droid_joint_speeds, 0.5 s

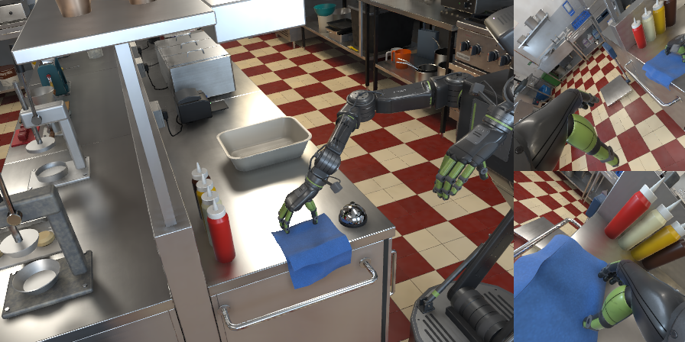R joints 87 23 -99 68 58 -56 59, 665 -121 915, 1 -1 -100, 100 -2 1, 80, tips 15 -1 125, 21 94 125, 4 95 126, -12 95 122, -28 95 107. L joints 124 63 -81 113 91 -96 50, 422 272 1229, 0 0 -100, -100 0 0, 96, tips 15 12 123, 21 -106 124, 4 -106 125, -13 -107 122, -28 -104 102. Torso joints 429. Camera 1050 969 1836, -20 -83 -52, -94 31 -12

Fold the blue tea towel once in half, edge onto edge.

[0.01, -0.26, -0.04, -0.15, 0.01, -0.04, 0.11, 0.34, -0.003, 0.023, 0.001, 0.000, -0.014, 0.002, -0.001, -0.004, -0.001, 0.000, -0.010, 0.000, 0.000, -0.008, 0.003, 0.00, 0.00, 0.00, 0.00, 0.00, 0.00, 0.00, 0.00, 0.000, 0.000, 0.000, 0.000, 0.000, 0.000, 0.000, 0.000, 0.000, 0.000, 0.000, 0.000, 0.000, 0.000, 0.000, 0.002]
